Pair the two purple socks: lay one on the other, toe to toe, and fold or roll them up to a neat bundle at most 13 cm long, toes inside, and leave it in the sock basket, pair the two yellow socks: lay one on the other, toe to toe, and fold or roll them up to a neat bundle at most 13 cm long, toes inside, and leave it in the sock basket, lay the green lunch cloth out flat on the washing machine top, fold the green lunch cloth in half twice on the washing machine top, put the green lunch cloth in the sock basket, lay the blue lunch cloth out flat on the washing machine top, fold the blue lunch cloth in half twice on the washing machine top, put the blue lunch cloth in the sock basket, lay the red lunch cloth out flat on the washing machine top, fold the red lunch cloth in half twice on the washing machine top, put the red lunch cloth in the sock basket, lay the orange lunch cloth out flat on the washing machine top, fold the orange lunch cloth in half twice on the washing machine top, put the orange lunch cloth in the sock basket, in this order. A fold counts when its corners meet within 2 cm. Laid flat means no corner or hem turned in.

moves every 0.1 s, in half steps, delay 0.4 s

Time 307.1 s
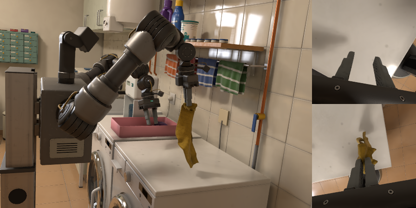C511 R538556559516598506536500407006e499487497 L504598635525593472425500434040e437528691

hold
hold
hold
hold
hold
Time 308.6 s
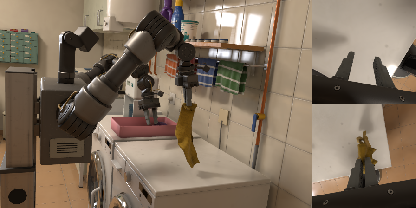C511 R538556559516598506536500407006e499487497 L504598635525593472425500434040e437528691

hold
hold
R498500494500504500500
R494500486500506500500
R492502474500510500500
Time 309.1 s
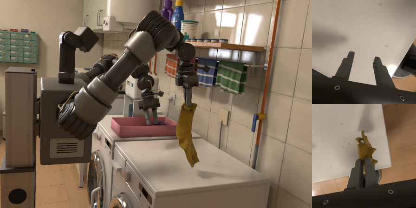C511 R538556559516598506536500407006e499487497 L504598635525593472425500434040e437528691

R488504464500514500500
R486506456500518500500
R484506452500520500500
R486506456500520500500
R486508460500518500500e490494468
R490510468498516500500e486492478
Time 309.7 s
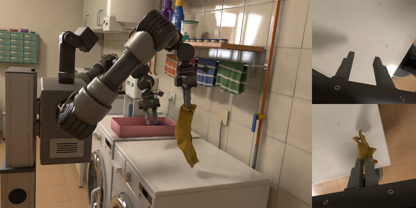C511 R537556555517598505530500405006e499487493 L504598635525593472425500434040e437528691

R492512478498514500500e488492486
R496516492500510502500e498500496
R498524504500508502500
R500532512500506500500
R498536516500506500500
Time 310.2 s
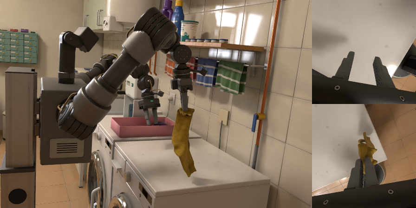C511 R534558544518598502514500401006e498487483 L505598635525593472425500434040e437528691

R498534520500504500500
R498534522500504500500
R498532524
R498532526
R498532530
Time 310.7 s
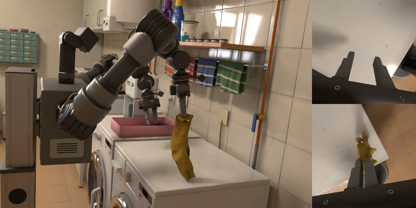C511 R533566545517599501507500400006e501489486 L505598635525593472425500434040e437528691

R498532534
R498532540
R496532542
R496530542
R498528542
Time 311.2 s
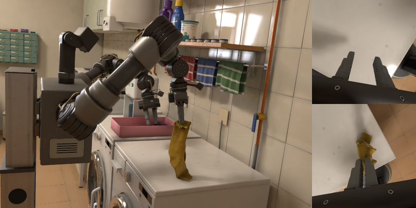C511 R532574552517598500505500400006e506493493 L504598635525593472425500434040e437528691

R498528540
R498526536
R498522532
R498516526
R498512520
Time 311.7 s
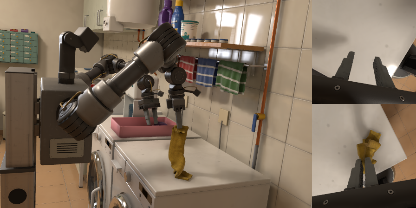C511 R532582563517599500505500400006e509497504 L504598635525593472425500434040e437528691

R498508512
hold
R500500502
hold
hold
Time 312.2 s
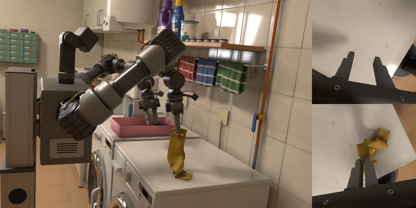C511 R531587570517599500505500400006e510500510 L504598635525593472425500434040e437528691

hold
hold
hold
hold
R500490496 L500498504
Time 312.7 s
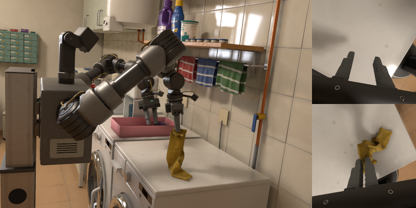C511 R531587570517598501505500400006e510500510 L504598635525593472425500434040e437528691

R502480492500498500500 L498496510
R504464486500496500500 L496494518
R504452478500494500500 L494492524
R506440472500494500500 L494490530
R508432466500494500500 L492488536
R510428462500494500500 L492488540
R510430458500494500500 L492488544
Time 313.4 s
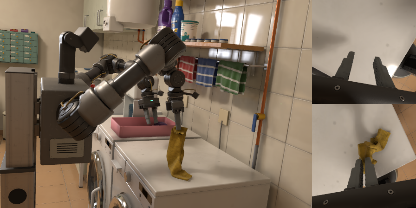C511 R532583569517598501507500400006e509498508 L504597637525593472425500434040e436528692

R512436458500494500500 L492486544
R512444456500494500500 L492486544
R512458454 L492488542
R510472452498498500500 L492488540
R510488448e488490462 L492490534e480492504
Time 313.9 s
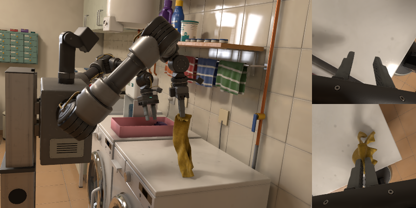C511 R534565559517598503513500401006e501489496 L502594647525593472425500434040e429529695

R510496444 L496490530
R509502436 L496492520
R511502426500500500500 L498496514
R511504420 L500498506
R509504416
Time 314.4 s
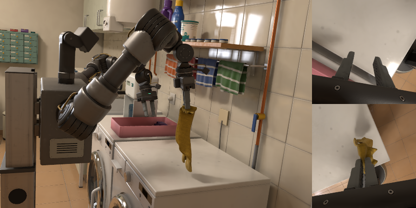C511 R537557548517598502516500401006e498487489 L501591657525593472425500434040e424529697

R507506418
R505506422e487510436
R505508430e486510444
R504508440e488510452
R502510456
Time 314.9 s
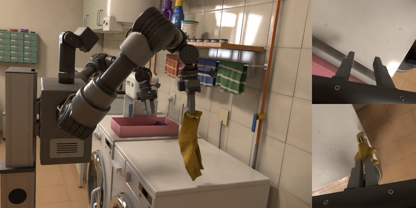C511 R540558528517598503516500401006e497489468 L500590660525593472425500434040e423528697

R502510470
R500520482
R500530490
R498548496
R498564496
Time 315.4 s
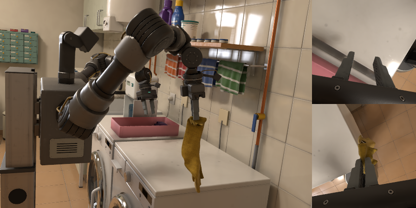C511 R541560513517598503516500401006e495492457 L500590660525593472425500434040e423528697

R498580496
R500588496e532536488
R498594498e534538492
R498596498e544552492
R498594498e552564490
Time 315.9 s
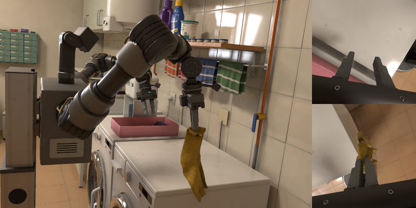C511 R540572510517599502516499401006e501498453 L500590660525593472425500434040e423528697

R500592498e548560494
R500580498e536546500
R498568498e526536502
R496548500e520530500
R498530500e516526498
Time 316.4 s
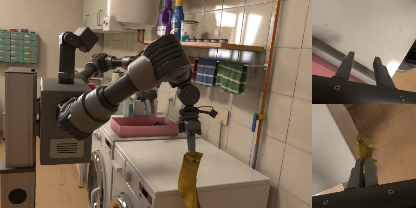C511 R540595510517599502516499401006e512511452 L500590660525593472425500434040e423528697

R500514500
hold
hold
hold
hold
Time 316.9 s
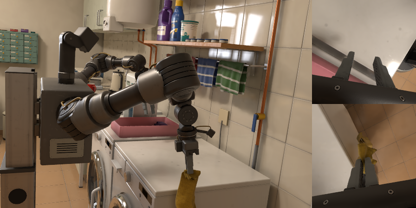C511 R540609510517599502516500401006e517518452 L500590660525593472425500434040e423528697

hold
R500502504
R500504510
R498506518
R496508526
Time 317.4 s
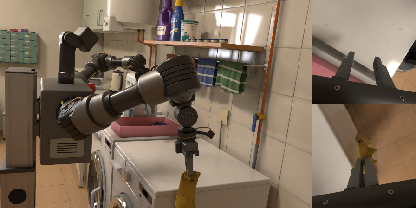C511 R540609510517598502516500401006e517519452 L500590660525593472425500434040e423528697

R494510534
R494512538
R494514542
R494514546
R494512548
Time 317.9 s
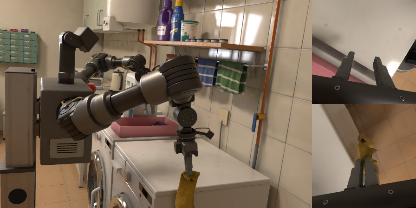C511 R540611514517598502516499401006e519519458 L500590660525593472425500434040e423528697

R494512548
R494510546e510496550
R494508544
R492506544
R492506544
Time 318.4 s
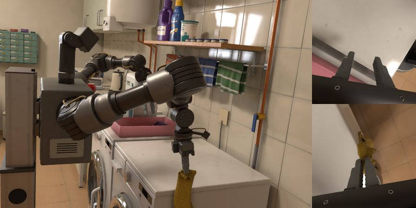C511 R538614525517598502516499401006e524519470 L500590660525593472425500434040e423528697

R494506548
R494504550
R492504554
R492504556
R492504554e498498554
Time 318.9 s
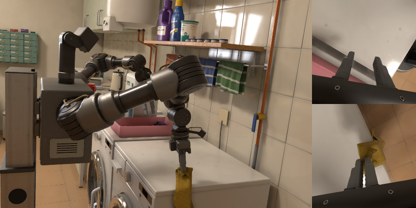C511 R537616536517598502516499401006e526519482 L500590660525593472425500434040e423528697

R494504552e496498552
R494502548
R494502546502500500500
R494502540
R496502532
